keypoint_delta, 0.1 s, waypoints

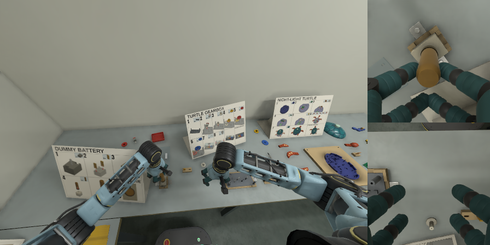R 140 595 210, 0 100 0, -100 0 -8, 48, tips 19 -32 131, 19 32 131, -19 32 131, -19 -32 131. L -130 642 253, 0 100 0, -53 0 -85, 15, tips 19 15 130, 19 -16 130, -19 -5 127, -19 5 127. Base. Camera 742, 0 72 70, 100 0 0

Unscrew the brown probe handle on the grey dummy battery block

R500500500505500500496500499t500499500i500500500m500500500r500500500 L499501486523499508475499487t500479490i500533481m500520487r500480487 B501500500
